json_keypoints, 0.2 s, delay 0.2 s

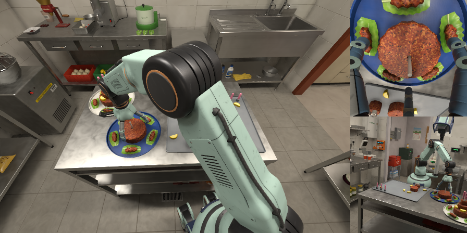R 485 262 939, 0 0 -100, 84 -54 0, 142, tips 0 -80 147, 69 40 147, -69 40 147. Base. Head -20 52. Camera 45 185 1497, 59 -21 -78, -34 -94 0
{"arm": {"points": [484.9, 261.9, 1058.7, 416.9, 305.0, 938.4, 553.7, 218.2, 939.0], "thumb": [0.0, -80.1, 146.7], "index": [68.7, 39.9, 147.1], "middle": [-68.9, 39.9, 146.9]}, "base": [0.0, 0.0, 0.000], "head": [-0.342, 0.899]}

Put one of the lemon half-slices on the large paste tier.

{"arm": {"points": [482.4, 199.8, 1073.2, 424.2, 236.1, 952.9, 541.4, 163.1, 953.4], "thumb": [0.0, -66.0, 146.0], "index": [57.7, 33.2, 146.4], "middle": [-56.8, 33.1, 146.3]}, "base": [-0.1, 0.2, 0.000]}
